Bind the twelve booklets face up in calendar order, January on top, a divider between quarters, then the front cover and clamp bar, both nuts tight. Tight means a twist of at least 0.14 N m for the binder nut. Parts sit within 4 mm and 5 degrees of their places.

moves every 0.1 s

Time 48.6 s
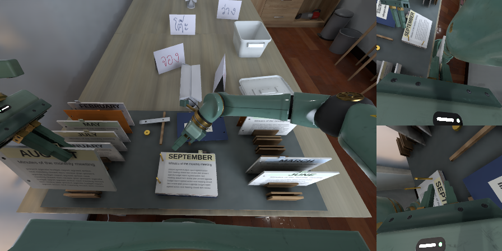C557 R488630313436570469520554582025e581564299 L445571278564571471496465406005e362534236 E502556

R525464513511496502500 L540506512482501500500
R533461513509494502500 L540508512481500500500
R537463513508493502500 L540510513481500500500
R539465513507493503500 L540511513482501500500e526518553
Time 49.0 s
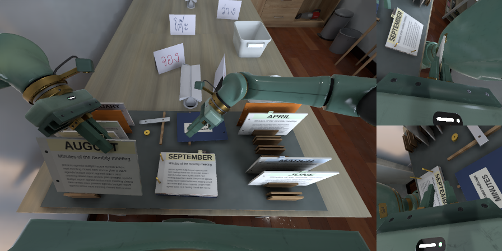C557 R502614319436572474511542590025e593553298 L461575284563561452495441420005e368542263 E502556

R540466514507494503500 L540512512481501500500e530518549
R543470515508494502500 L541514513481500500500
R545475517509495501500 L541516513481500499500
R546482519509496501500 L541517513482501500500
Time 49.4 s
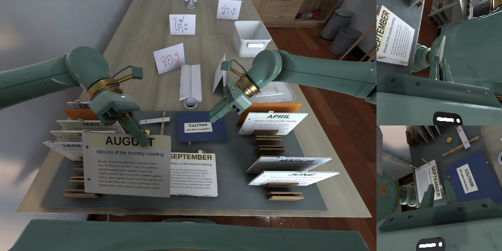C557 R520602327436574479503530595025e606545292 L478581290562544436494421439005e382551282 E502556

R548487521509498501500e521487485 L542519513481501500500
R549491522509499500500 L542522513482500500500
R550496522509499500500 L542526512483500500500
R550499521509499500500 L540530512484500500500
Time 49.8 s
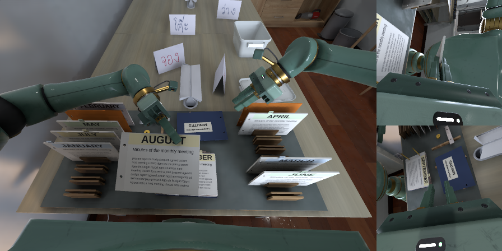C557 R541599336435575488501517599025e615541285 L496591295561526425493408462005e402562294 E502556

R550501521509500499500 L539533511485500500500
R549503520510500499500 L538534510486500500500
R547505518509500500500 L538534510486500501500
R539505514507501500500 L536534510487500501500
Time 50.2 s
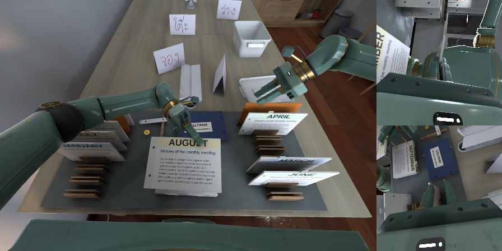C557 R562601345435576498501504600025e620541280 L512605300560509420492402483005e425572299 E502556

R528503510505501499500 L533533508488500501500
R515502505503500499500 L521526504493499501500
R505501502 L509518501
L501510500500499500500
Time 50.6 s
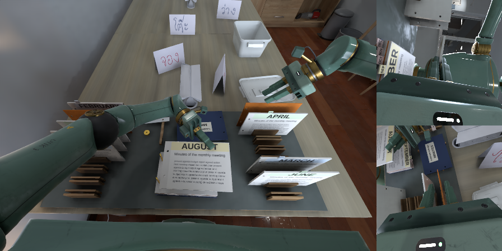C557 R567602347436577501501500600025e620542278 L519614302560503420493401491005e446577297 E502556

hold
hold
R500499499 L500500500
hold
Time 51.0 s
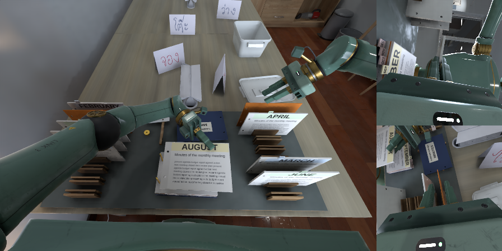C557 R567602347436577501502500600025e620542278 L519615302560503420493401491005e447578297 E502556

hold
L491501500499500500500
L484503501
L482503501
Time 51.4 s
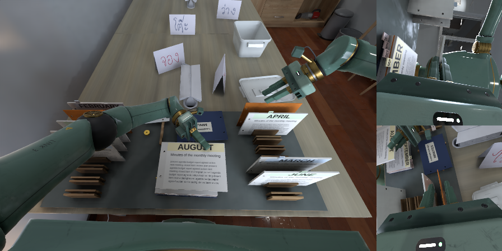C557 R567602347436577501502500600025e621542278 L515616303561502420493401492005e444578297 E502556

L486502500499500501500
L492503499
L497505500
L499506500
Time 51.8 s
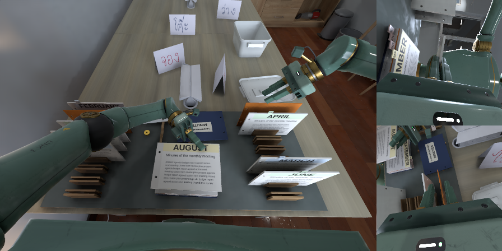C557 R567602347436577501502500600025e620542278 L512618303561502420493400493005e442578297 E502556

L500508499
L500511499
L500513499
L500509499
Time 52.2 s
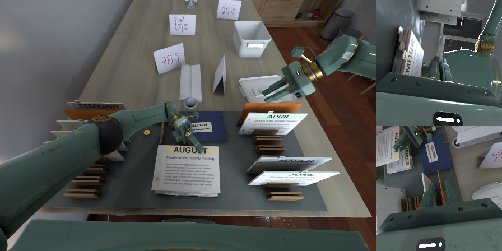C557 R567602347436577501502500600025e620542278 L512623303561502420493400493005e448580295 E502556

hold
hold
L500499500
hold
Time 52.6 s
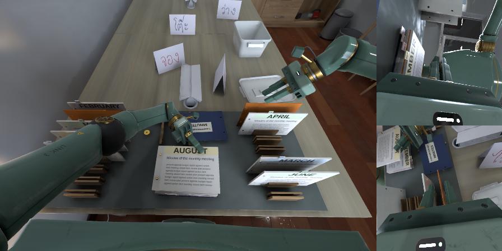C557 R567602347436577501502500600025e620542278 L512623303561502420493400493005e450580295 E502556

hold
L500500499500500500521
hold
hold
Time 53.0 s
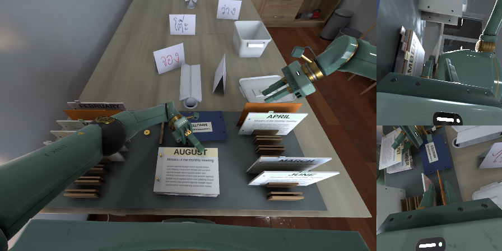C557 R567602347436577501502500600025e620542278 L512623303561502420493400493026e450580295 E502556

hold
L500499500
L500501502504500499500
L500504504509500499500
L500507506513500499500
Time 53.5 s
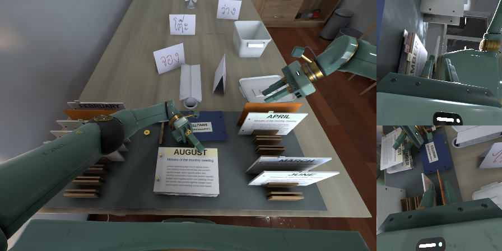C557 R567602347436577501502500600025e620542278 L512624304560508421493402484026e449580295 E502556

L500509508517499499500
L500509509519499499500
L500508508520500499500
L500507506519500499500
